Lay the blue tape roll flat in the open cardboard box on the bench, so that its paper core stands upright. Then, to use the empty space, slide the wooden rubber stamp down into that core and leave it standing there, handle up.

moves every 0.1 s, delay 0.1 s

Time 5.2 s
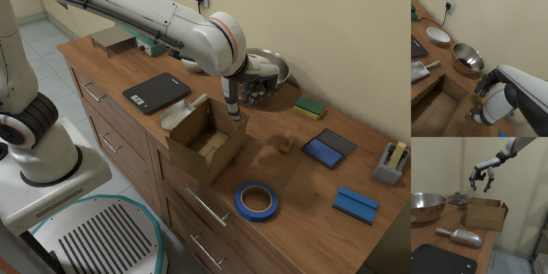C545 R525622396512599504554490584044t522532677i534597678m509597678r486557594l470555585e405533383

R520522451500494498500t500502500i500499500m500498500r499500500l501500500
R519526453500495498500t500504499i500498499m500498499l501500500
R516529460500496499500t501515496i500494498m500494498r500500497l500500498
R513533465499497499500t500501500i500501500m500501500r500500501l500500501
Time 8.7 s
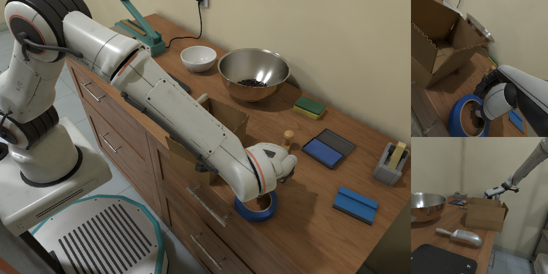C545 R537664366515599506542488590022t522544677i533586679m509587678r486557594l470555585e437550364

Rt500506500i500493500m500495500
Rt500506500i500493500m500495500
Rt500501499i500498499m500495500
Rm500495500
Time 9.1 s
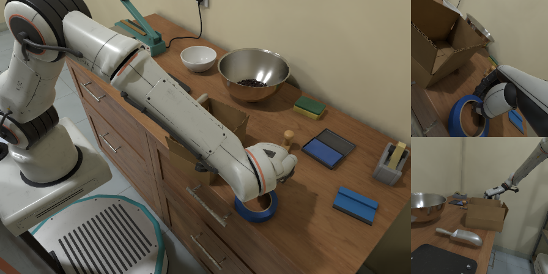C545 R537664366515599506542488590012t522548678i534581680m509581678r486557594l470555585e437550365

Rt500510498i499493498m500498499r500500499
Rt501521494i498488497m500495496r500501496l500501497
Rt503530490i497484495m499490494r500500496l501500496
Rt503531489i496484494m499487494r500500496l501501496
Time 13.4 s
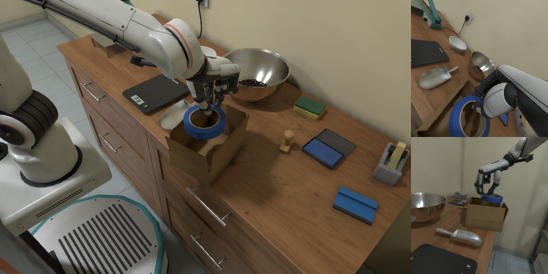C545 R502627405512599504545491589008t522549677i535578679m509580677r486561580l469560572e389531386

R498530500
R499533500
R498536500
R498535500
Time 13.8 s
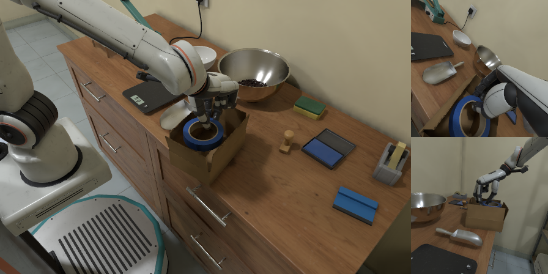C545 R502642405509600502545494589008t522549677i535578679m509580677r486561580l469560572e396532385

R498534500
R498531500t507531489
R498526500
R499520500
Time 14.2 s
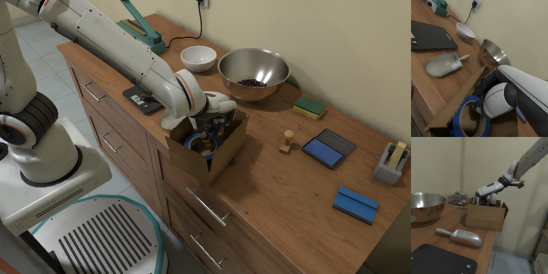C545 R501655405509600502545494589008t522549677i535578679m509580677r486561580l469560572e402533384

R499514500
R499509500
R499505500
hold
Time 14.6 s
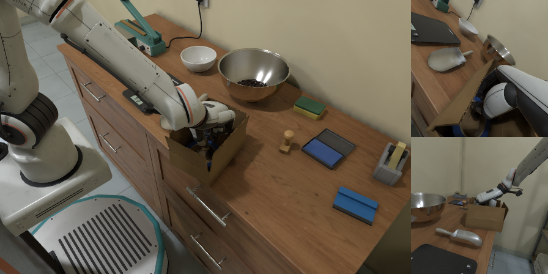C545 R501662405509600502545494589008t522549677i535578679m509580677r486561580l469560572e407534383

Ri495483493m499489495
hold
Rt505523492i497487495m499492496
Rt502508498i500495499m500497499
Rt500499500i501500500m500501500
Rt500499500i500501500m500501500
Rt500499500i500502500m500502500
Rt500498500i499502500m500502500
Rt500495500i500507500m500506500r500499502l500499502
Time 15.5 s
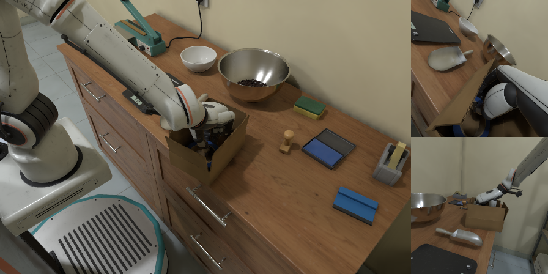C545 R501663405510600502545494589013t522547678i535581679m509582678r486561580l469560572e407534383

Rt500491499i499513499m500511500r500496505
Rt500488499i500516499m500515500r500497509l501497507
Rt500492499i499511499r500499506l502496506
Rt500496500r500500504l501498507
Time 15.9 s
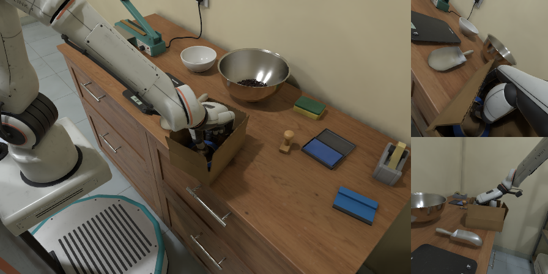C545 R501663405510600502545494589034t522538677i534593678m509593678r486557585l468558575e407534383

Rr500500503l501499505
Rr500500503l500501504
Rr500500503l501500502
Rr500500503l501500501
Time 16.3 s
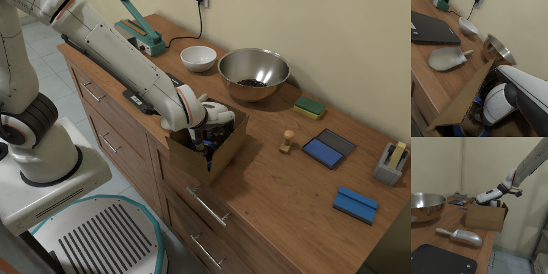C545 R501663405510600502545494589043t521534677i533599678m509599678r486557591l469555583e407534383

hold
hold
R499489500
R499477500
R499463498
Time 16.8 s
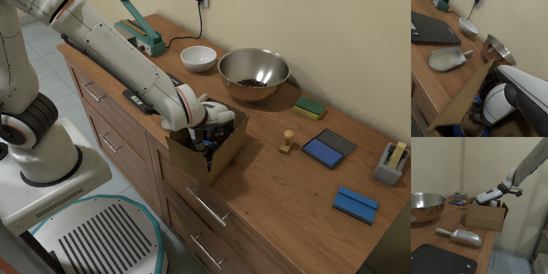C545 R501661405510600502545494589043t521534677i533599678m509599678r486557593l470555584e406534383

R498455497
R497448495
R498447495
R508450497
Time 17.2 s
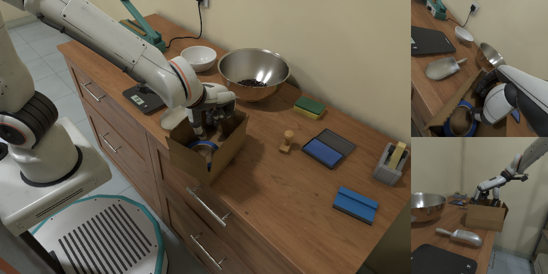C545 R500639403511599502545493589043t521534677i533599678m509599678r486557593l470555584e391531385

R521458499
R538471502498499502500
R550485504497499502500
R556496505497499501500
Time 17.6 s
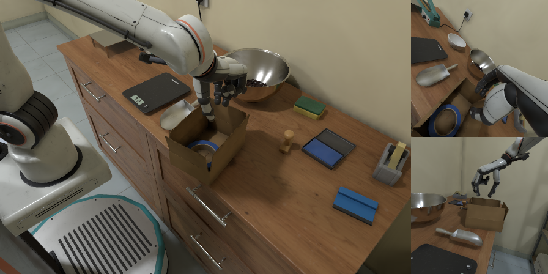C545 R509624403510600501545495589043t521534677i533599678m509599678r486557593l470555584e395532385

R556501504497499500500
R556506504497499499500
R555510505497499499500
R554514505497498499500
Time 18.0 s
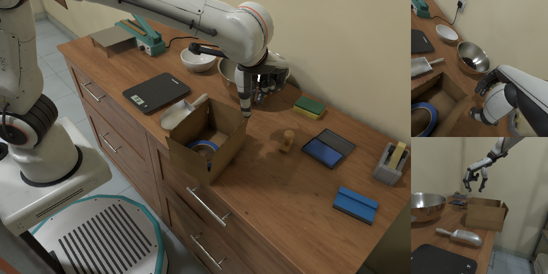C545 R533624404507600496543500590043t521534677i533599678m509599678r486557593l470555584e419538383

R552519504497498498500
R544524503498499498500
R536527503498500498500
R522526502499500498500
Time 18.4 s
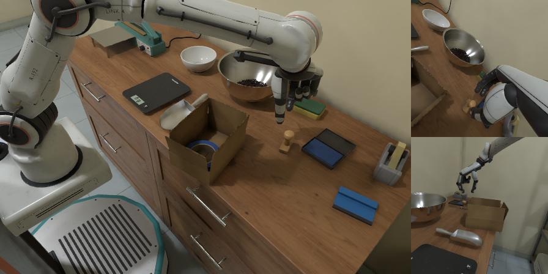C545 R555632406506600492541505591043t521534677i533599678m509599678r486557593l470555584e441550383

R510521501
R503511500
hold
hold
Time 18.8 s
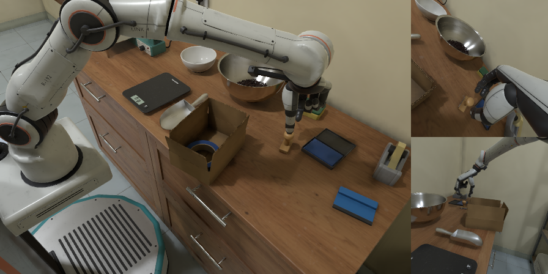C545 R562642406506599491541506591043t521534677i533599678m509599678r486557593l470555584e447556384

R499499500
hold
hold
hold
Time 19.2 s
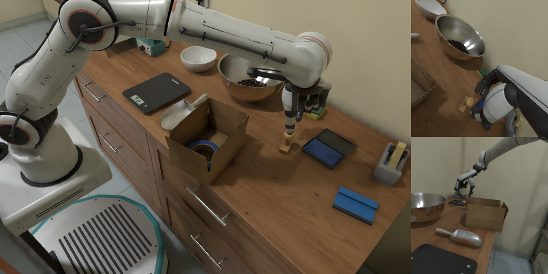C545 R562642406507599491541505591043t521534677i533599678m509599678r486557593l470555584e447556384

hold
R498498500
hold
R498498500
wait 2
R499506501
R500514501
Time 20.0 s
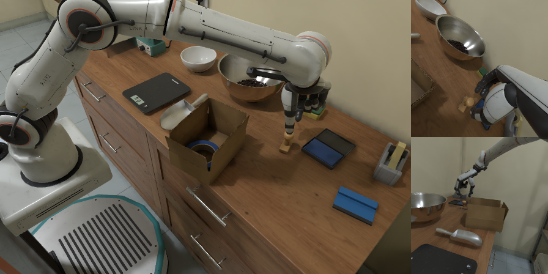C545 R562641406507599491541505591043t521534677i533599678m509599678r486557593l470555584e447556384

R499520501
R499521501
R499518500
R499514500
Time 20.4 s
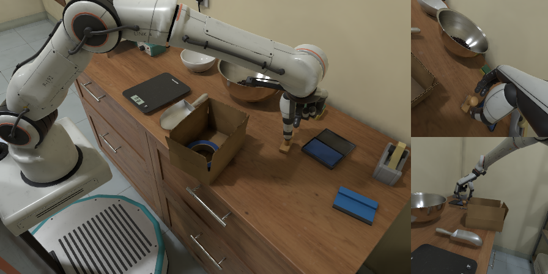C545 R562651407507599491541505591043t521534677i533599678m509599678r486557593l470555584e449558384

R498507500
hold
hold
hold
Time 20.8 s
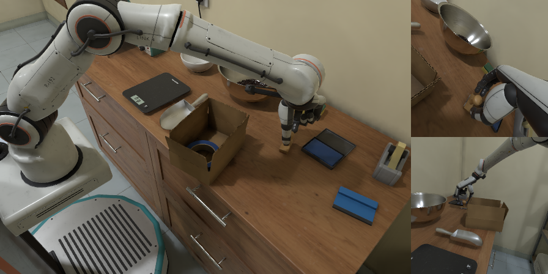C545 R562654407507599491541505591043t521534677i533599678m509599678r486557593l470555584e450558384

Rt500503500i500497500m500498500
Rt500506500i500495500m500495500
Ri500495500
Rt500505500i500495500m500495500
Rt500504500i500495500m500495500
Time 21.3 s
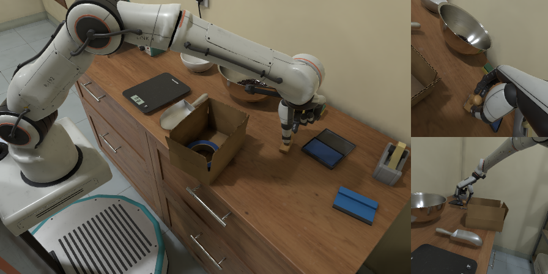C545 R562654407507599491541505591034t522539677i533594678m509595678r486557593l470555584e449558384

Rt500504500i500495500m500495500
Rt500504500i500495500m500495500
Rt500505500i500495500m500495500
Rt500504499i500498499m499499499
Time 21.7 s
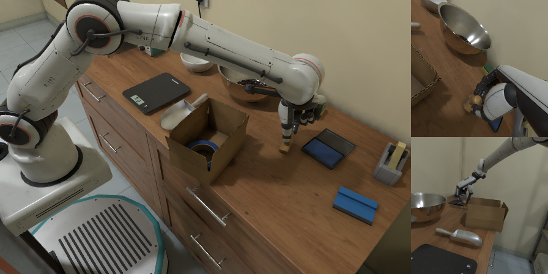C545 R562654407507599491541505591025t522543677i534589678m509589678r486557593l470555584e449558384

Rt500510497i499496498m499497498r500500497l500501497
Rt501516495i499494498m499494497r500500496l501500496
Ri499493498m500493497r500500496l501501496
Rt501515496i499492498m500492497r500500496l501501496
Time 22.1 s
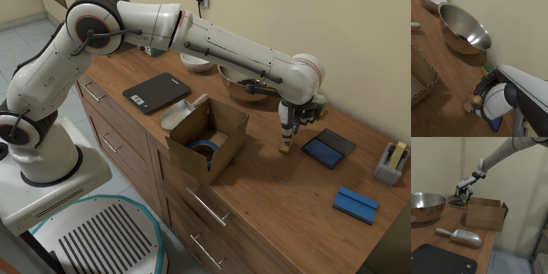C545 R562654407507599491541505591021t522545676i534587678m508589678r486557591l470556582e449558384

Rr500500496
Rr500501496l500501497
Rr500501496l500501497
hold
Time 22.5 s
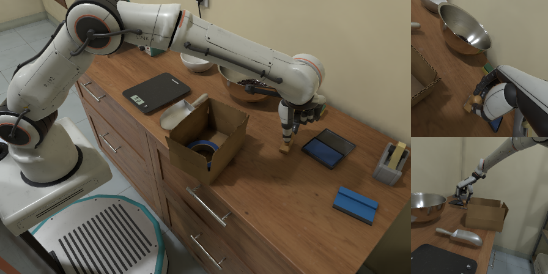C545 R562654407507599491541505591021t522546676i534587678m509588677r486557586l470557577e449558384

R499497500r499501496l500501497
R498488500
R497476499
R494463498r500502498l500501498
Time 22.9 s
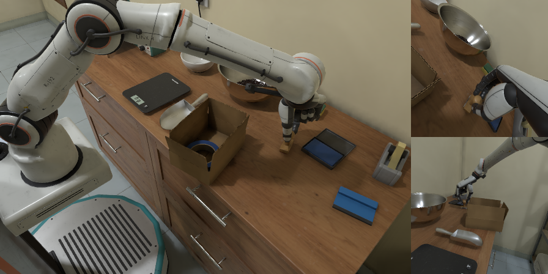C545 R562652407507599491541505591020t522546676i534587678m509588677r486559581l469559574e449558384

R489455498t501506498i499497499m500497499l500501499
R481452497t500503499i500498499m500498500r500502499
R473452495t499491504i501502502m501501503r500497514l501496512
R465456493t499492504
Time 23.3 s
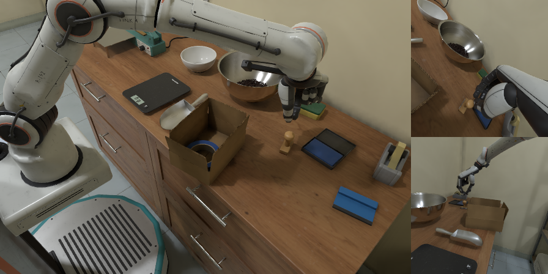C545 R557634406508599491541505591000t523561672i532579675m508580675r486560580l469560572e442551384

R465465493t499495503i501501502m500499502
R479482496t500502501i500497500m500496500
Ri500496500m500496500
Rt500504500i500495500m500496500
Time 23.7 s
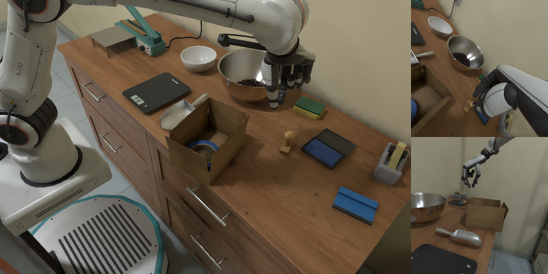C545 R545619403509599491541504591004t522554676i534580678m509579678r486557593l470556584e428542383

Rt500504500i500496500m500496500
Rt499500500i500499500m499500500
R502502500t500497500i500503500m500503500
R508509501t500488501i500511501m500512501
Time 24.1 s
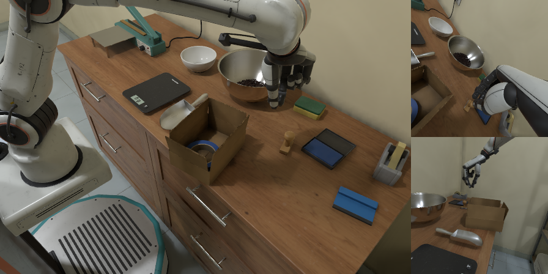C545 R545620403507599491541505591000t522558676i534575678m509575678r486557594l470556584e429543383

R516518502t500481500i500517500m500519500
R522526504t500481500i500518500m500518500
R525530504i500513500
R525531504500501499500i500506500
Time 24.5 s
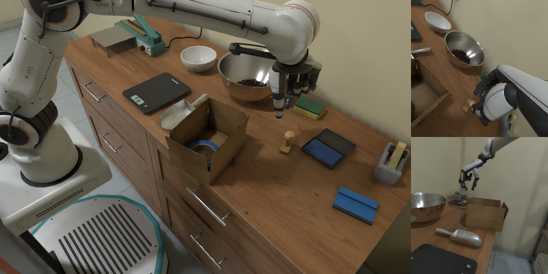C545 R552627404507599491541505591032t521540677i534592678m509594678r486557594l470556584e437547383

R520528502
R513521501m500501500
R506513501
R502504500
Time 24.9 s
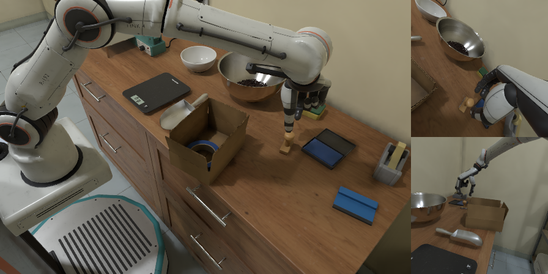C545 R561640405506599491542506591042t521535677i534598678m509598678r486557594l470556584e446555383

hold
hold
hold
R499507500
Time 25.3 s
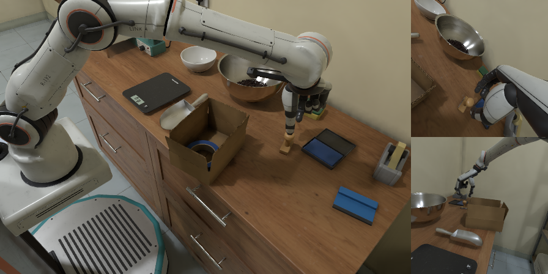C545 R562641405507599491542505591043t521534677i534598678m509599678r486557594l470556584e447556383

R500515500
R500521500
R499520500
R498518500
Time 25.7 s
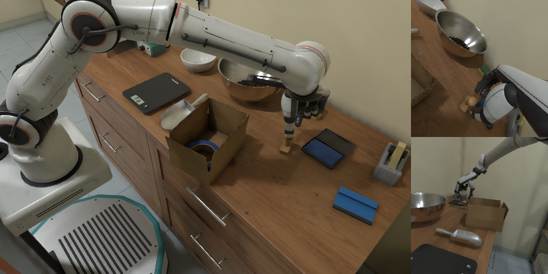C545 R562647405507599491542505591043t521534677i534598678m509599678r486557594l470556584e448557383

R499515500
R499507500
hold
hold
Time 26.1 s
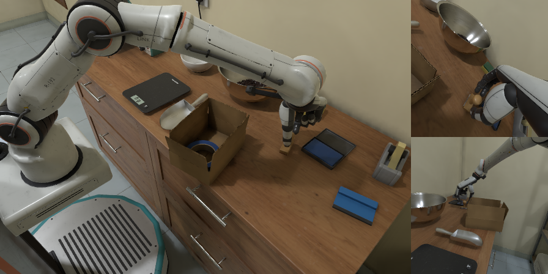C545 R562654405507599491542505591043t521534677i534598678m509599678r486557594l470556584e450559383

hold
R499499500t500503500i500497500m500497500
Rt500505500i500495500m500495500
Rt500505500i500495500m500495500
Rt500504500i500495500m500495500
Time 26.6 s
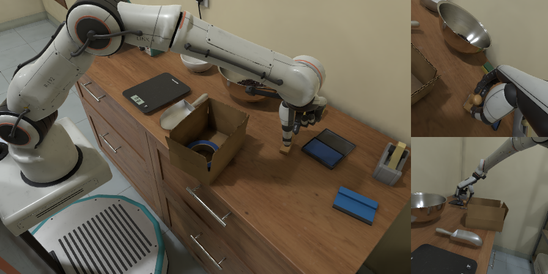C545 R562654405507599491542505591038t522537677i534596678m509596678r486557594l470556584e450558383

Rt500504500i500495500m500495500
Rt500504500i500495500m500495500
Rt500504500i500495500m500495500
Rt500501500i500499500m500495500
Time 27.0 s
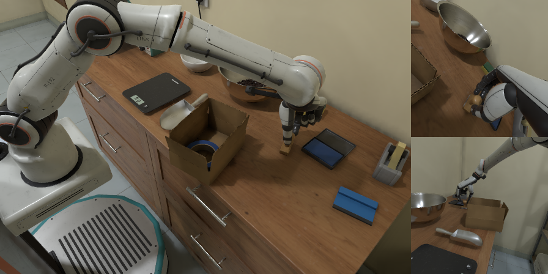C545 R562654405507599491542505591026t522542677i534590678m509590678r486557594l470556584e450558383

Ri500498500m500499500
Rt500507498i499496499m500498499r500500499l501500499
Rt501513497i499493498m500496498r500500496l501501496
hold
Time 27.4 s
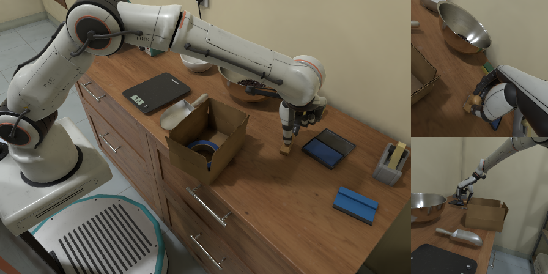C545 R562654405507599491542505591024t522542677i534588679m509587678r486557593l470556584e450558383

Rt501513497i499493498m500495498r500500496l501501496
Rm500494498r500500496l501501497
Rr500501496l501501497
Ri499493498r500501496l500501497
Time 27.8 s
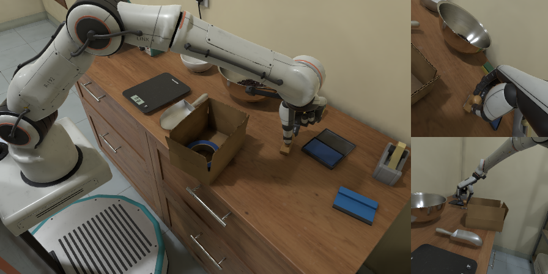C545 R562654405507599491542505591022t522544677i534588678m509587678r486557588l470557579e450558383

Rt501514497r500501496l500500497
R498497500t501514496r500501496l500501497
R498488500i498492498m499494497r499501496l500501497
R497477500t501514496r499501497
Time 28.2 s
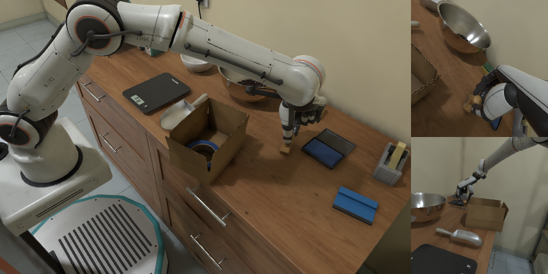C545 R562653405507599491542505591021t522545677i534587678m509587678r486558582l470558574e449558383

R494463499t501514496m500493497r499502498l500501498
R489455498t501515496i499492497
R481451496m500493497r500502499
R473451495
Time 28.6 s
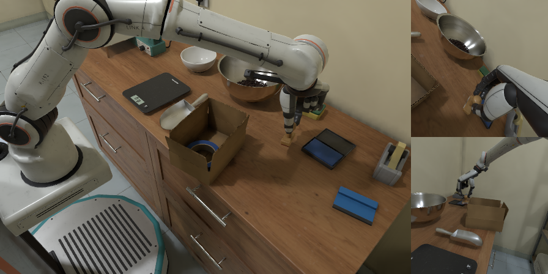C545 R559637405508599491542505591020t522545676i534587678m509587678r486560580l469560572e442551383

R465455494
R460462493
R454468492
R450472491500499501500
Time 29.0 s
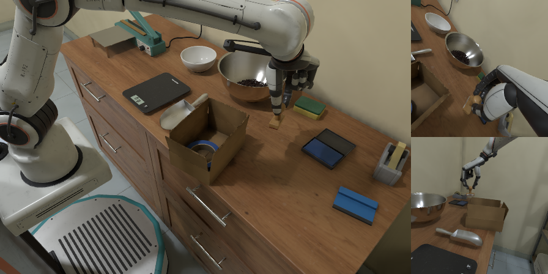C545 R546621402509599491542504591020t522545676i534586678m509587677r486561579l469560572e429543383

R448479491
R446485490
R444490490
R445495490
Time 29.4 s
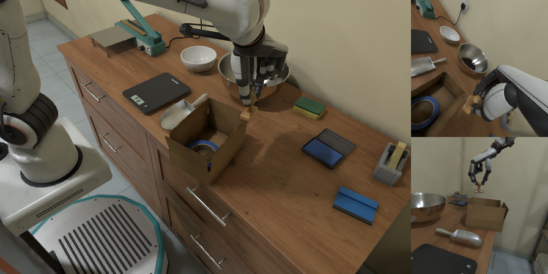C545 R524612399510599491542504591020t522545676i534586678m509587677r486561579l469560572e407534384

R449500491
R453505492
R466509494
R477511496
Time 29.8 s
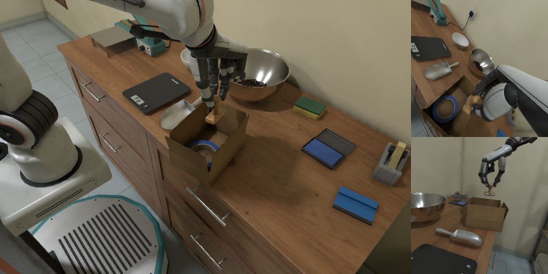C545 R502611395510599491542504591020t522545676i534586678m509587677r486561579l469560572e386531386

R489508499
hold
R500500500
hold
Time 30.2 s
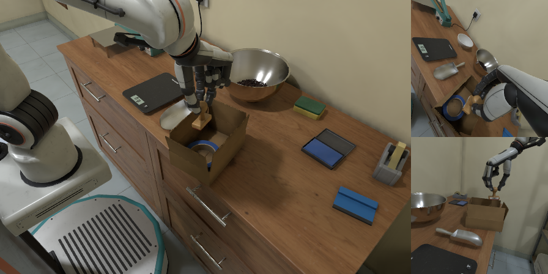C545 R496615394508599491541504591020t522545676i534586678m509587677r486561579l469560572e382531387

hold
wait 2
R500500500
R500501500
hold
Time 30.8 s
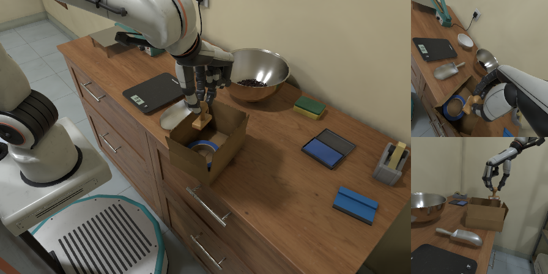C545 R496615394508599491541505591020t522545676i534586678m509587677r486561579l469560572e382531387

R500500500
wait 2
R499496500502496500500
R499495500503491500500
R500499499505486501500
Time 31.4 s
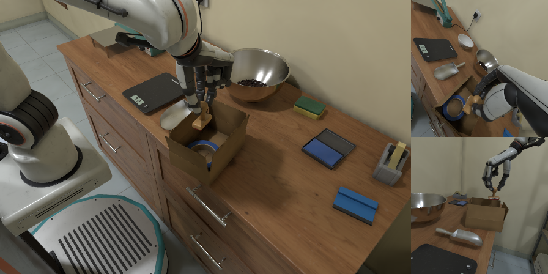C545 R496614394508599492539504592020t522545676i534586678m509587677r486561579l469560572e383531387

R501505498506484502500
R501518498504488502500
R500529499502494502500
R499536501
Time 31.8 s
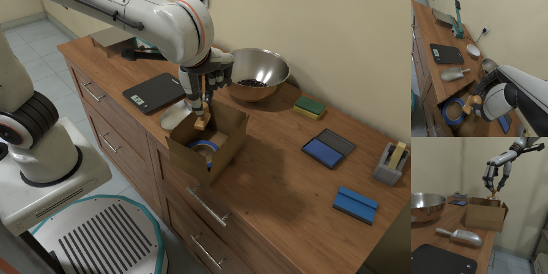C545 R496619394507600501519498598020t522545676i534586678m509587677r486561579l469560572e394532384

R500536501
R499536500
R499535500
R499529500
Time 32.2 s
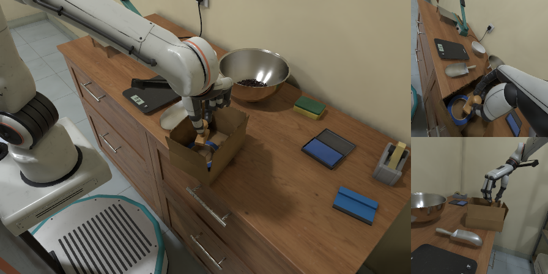C545 R496633394506600502518497598020t522545676i534586678m509587677r486561579l469560572e399532383

R499525500
R499519500
R499516500
R500513500
